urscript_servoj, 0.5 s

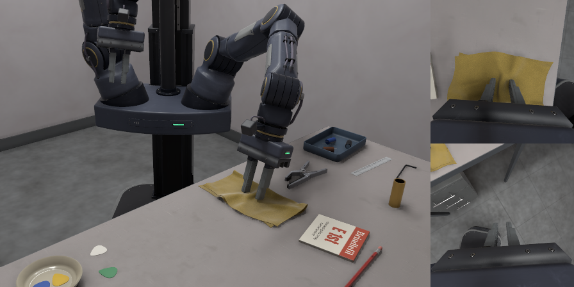R joints -55 21 -24 99 -25 60 22, 446 -61 948, 32 -6 -95, 31 -94 16, 18. L joints 19 56 23 53 -28 62 -43, 676 281 776, 22 -21 -95, -69 -73 0, 30. Torso joints 372. Camera 1516 213 1278, -91 -2 -42, -4 100 3
servoj([-0.9543, 0.3611, -0.4193, 1.7317, -0.4330, 1.0465, 0.3775]) # right
rq_move(214) # right
servoj([0.3320, 0.9763, 0.3956, 0.9173, -0.4888, 1.0810, -0.7480]) # left
rq_move(186) # left
set_torso([0.372])

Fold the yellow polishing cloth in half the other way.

servoj([-0.9542, 0.3614, -0.4191, 1.7305, -0.4327, 1.0476, 0.3770]) # right
servoj([0.3304, 0.9791, 0.3923, 0.9156, -0.4909, 1.0839, -0.7464]) # left
rq_move(216) # left
